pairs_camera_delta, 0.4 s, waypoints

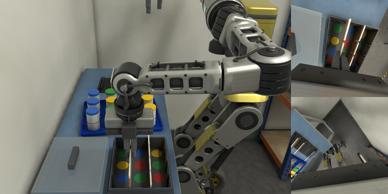R 42 -429 1323, -1 87 49, 47 -43 77, 110. L -38 140 697, 0 86 51, 100 -1 2, 3. Base. Camera 533, 1 -87 -48

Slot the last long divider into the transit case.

R: position x=-1 y=-1 z=+1 | L: position x=+0 y=+9 z=+5 rotation rx=-1.9 ry=-0.1 rz=-0.1 grip=-2 | base forward=+0 left=+0 turn_left=+0.0
